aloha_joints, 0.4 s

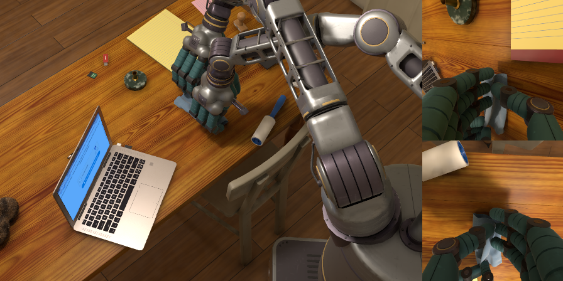R joints -39 90 28 61 -55 55 -54, 496 521 56, 5 5 -100, -74 67 0, 0, tips 0 -11 230, 37 6 232, 0 15 235, -37 7 232. L joints 16 66 -19 64 -31 65 134, 631 613 48, -43 31 -85, 61 -59 -52, 0, tips 0 11 229, 37 -9 232, 0 -16 234, -37 -12 233. Torso joints 147. Camera -635 497 1679, 54 2 -84, 6 -100 2
[0.279, 1.149, -0.324, 1.114, -0.547, 1.136, 2.332, 0.00, 0.000, 0.011, 0.229, 0.037, -0.009, 0.232, 0.000, -0.016, 0.234, -0.037, -0.012, 0.233, -0.684, 1.570, 0.487, 1.072, -0.965, 0.968, -0.938, 0.00, 0.000, -0.011, 0.230, 0.037, 0.006, 0.232, 0.000, 0.015, 0.235, -0.037, 0.007, 0.232, 0.147]

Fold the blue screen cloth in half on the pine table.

[0.264, 1.224, -0.344, 1.042, -0.586, 1.212, 2.358, 0.00, 0.000, 0.006, 0.227, 0.037, -0.009, 0.232, 0.000, -0.010, 0.232, -0.037, -0.010, 0.232, -0.689, 1.623, 0.505, 1.018, -0.974, 0.990, -0.954, 0.00, 0.000, -0.004, 0.226, 0.037, 0.007, 0.232, 0.000, 0.006, 0.232, -0.037, 0.007, 0.232, 0.146]
